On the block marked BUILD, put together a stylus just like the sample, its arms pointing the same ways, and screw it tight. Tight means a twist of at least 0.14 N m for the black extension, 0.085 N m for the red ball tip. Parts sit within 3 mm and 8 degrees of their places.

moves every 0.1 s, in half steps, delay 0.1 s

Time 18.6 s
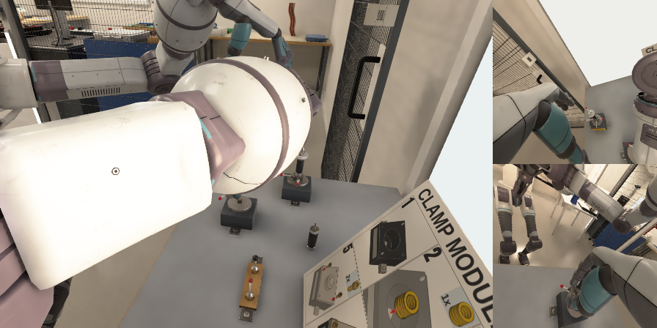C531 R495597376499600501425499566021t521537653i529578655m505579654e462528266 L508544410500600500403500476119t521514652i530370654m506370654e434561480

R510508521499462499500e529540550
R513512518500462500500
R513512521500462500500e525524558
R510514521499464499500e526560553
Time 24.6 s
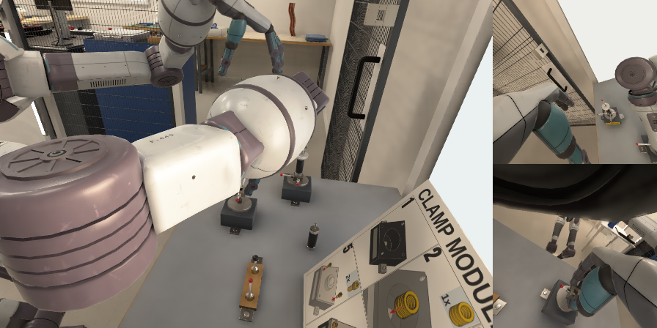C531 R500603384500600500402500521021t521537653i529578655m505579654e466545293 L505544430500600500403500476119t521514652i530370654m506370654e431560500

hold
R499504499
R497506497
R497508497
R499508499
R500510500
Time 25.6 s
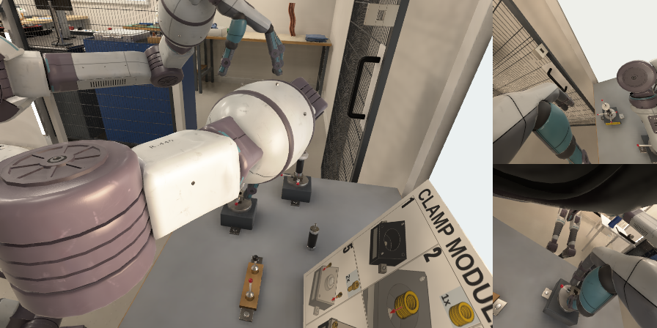C531 R500606384500600500402500521021t521537653i529578655m505579654e466547292 L505544430500600500403500476119t521514652i530370654m506370654e431560501

R500508500
R500506500
R500506500
R499506501
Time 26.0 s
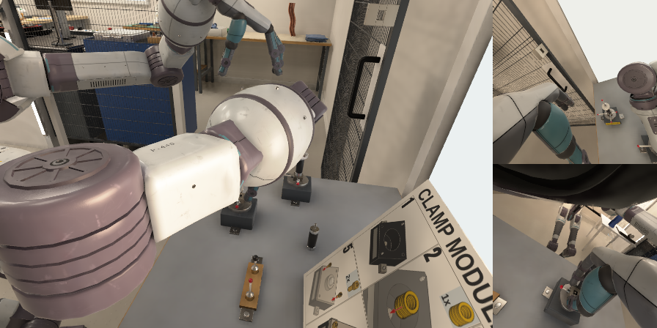C531 R500608384500600500402500521021t521536653i531577655m506579654e466547293 L505544430500600500403500476119t521514652i530370654m506370654e431560501

R499506501
R500506500
R500506500
R500506500
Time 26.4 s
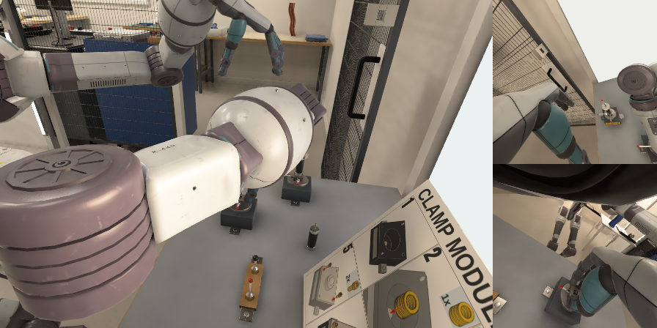C531 R500609384500600500402500521021t521536654i531577655m506578654e466548293 L505544430500600500403500476119t521514652i530370654m506370654e431560500

R500506500
R500508500
R500500500
hold
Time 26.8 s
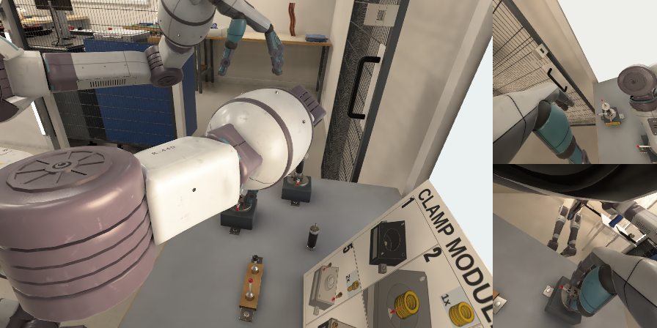C531 R500610384500600500402500521021t521536654i531576655m506578654e467548293 L505544430500600500403500476119t521514652i530370654m506370654e431560500

Rt502515496i499492497
hold
hold
hold
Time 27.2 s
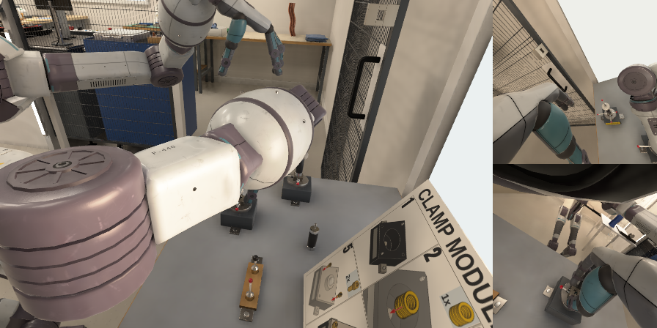C531 R500610384500600500402500521021t521536653i530577654m506578654e467548293 L505544430500600500403500476119t521514652i530370654m506370654e431560501

hold
R500502500
hold
R500504500
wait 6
R500504500
hold
hold
R500500500
hold
hold
hold
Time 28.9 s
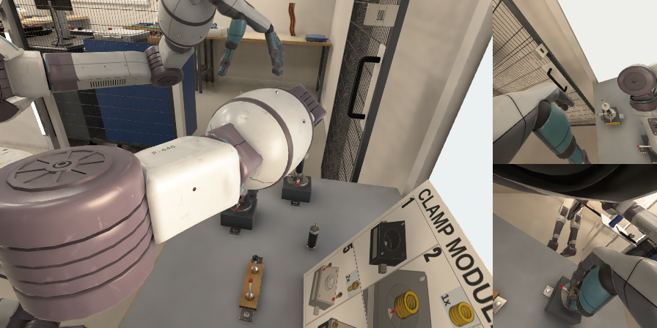C531 R500610384500600500402500521021t522536653i530577654m506578654e467548293 L505544430500600500403500476119t521514652i530370654m506370654e431560501

R500500500
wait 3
Rt502514497i499492498
R500502500t501506499i500496499m500498499
Rt500499500i501500500m500501500
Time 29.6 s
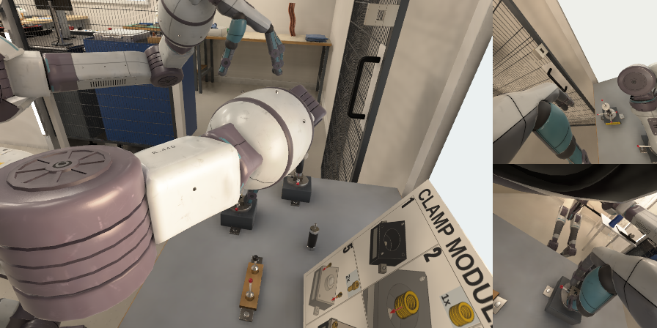C531 R500610384500600500402500521021t522536653i530577654m506578654e467548293 L505544430500600500403500476119t521514652i530370654m506370654e431560501

R500504500i500501500
Rt500499500m500501500
Ri500501500m500501500
Rt500499500i500502500m500502500
Rt500496499i500505499m500505500
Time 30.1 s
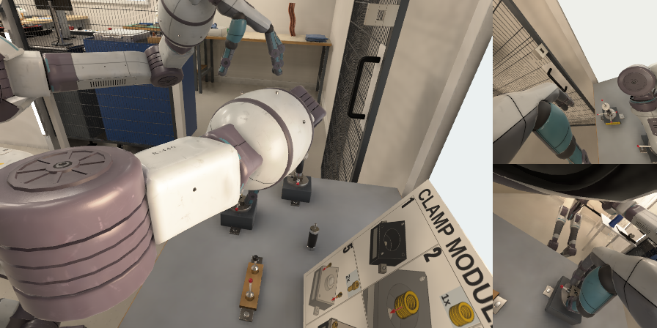C531 R500610384500600500402500521025t521534654i531579655m506580654e467548293 L505544430500600500403500476119t521514652i530370654m506370654e431560500

Rt500495499i500505499m500506500
Ri500505500m500505500
Rt500498500m500502500
Rt500498500i500503500m500502500
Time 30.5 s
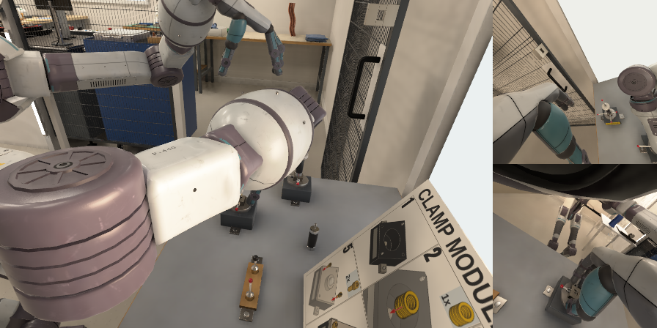C531 R500610384500600500402500521036t521529653i531585654m505586654e467548293 L505544430500600500403500476119t521514652i530370654m506370654e431560500

R500498500t500499500i499502500
R500494500t500499500i499503500m500502500
R500488500t500499500
R500480500t500497500i500503500m500503500
R500470500t500498500m500501500
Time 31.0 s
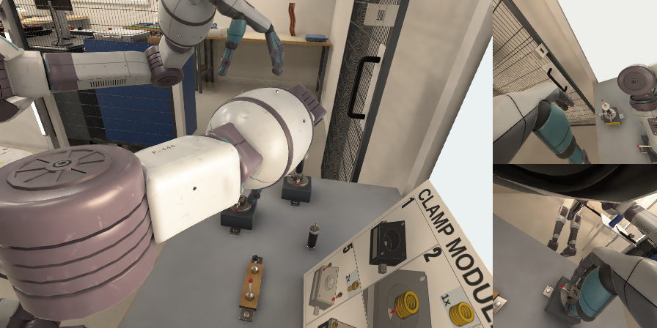C531 R500609384500600500402500521039t521528653i530588654m505588654e466547293 L505544430500600500403500476119t521514652i530370654m506370654e431560500

R500466500500502500500t500496500i500504500m500504500
R500468500500506500500t500499500i500501500m500501500
R504464499500514500500t500496500i500504500m500505500
R508454494500522500500t500499500i500501500m500501500
